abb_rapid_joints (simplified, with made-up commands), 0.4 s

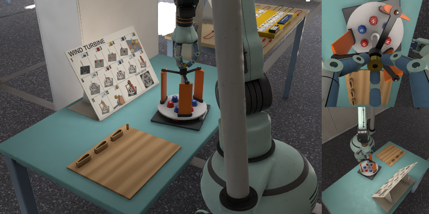R joints 43 2 118 8 54 162, 270 -253 228, 0 0 -100, -87 50 0, 22, tips 0 -19 147, 15 10 146, -17 9 147. Torso joints 230. Base. Camera -242 794 713, 44 -75 -50, -86 -50 0
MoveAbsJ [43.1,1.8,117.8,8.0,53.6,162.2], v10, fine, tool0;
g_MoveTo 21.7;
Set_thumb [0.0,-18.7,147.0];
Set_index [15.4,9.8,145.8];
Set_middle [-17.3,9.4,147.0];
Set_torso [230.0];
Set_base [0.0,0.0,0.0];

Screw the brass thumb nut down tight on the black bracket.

MoveAbsJ [43.1,1.8,117.7,8.0,53.8,162.2], v10, fine, tool0;
g_MoveTo 34.5;
Set_thumb [0.0,-26.4,146.1];
Set_index [21.5,12.6,145.9];
Set_middle [-22.5,12.2,146.1];
Set_base [-0.1,0.0,0.0];
